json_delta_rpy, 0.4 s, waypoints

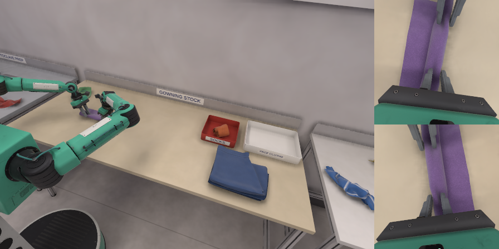R 675 -41 32, -2 36 -93, 100 -3 -4, 22. L 680 101 32, -4 -36 -93, -100 3 4, 22. Base. Camera -236 -860 901, 76 18 -62, 29 -96 7

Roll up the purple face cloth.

{"right": {"position": {"x": -3.8, "y": -0.7, "z": 1.1}, "rotation": {"roll": 0.7, "pitch": 15.2, "yaw": 0.1}}, "left": {"position": {"x": -4.1, "y": 0.1, "z": 1.5}, "rotation": {"roll": 0.4, "pitch": 15.2, "yaw": 0.0}}, "base": {"forward": 0.0, "left": 0.1, "turn_left": 0.0}}
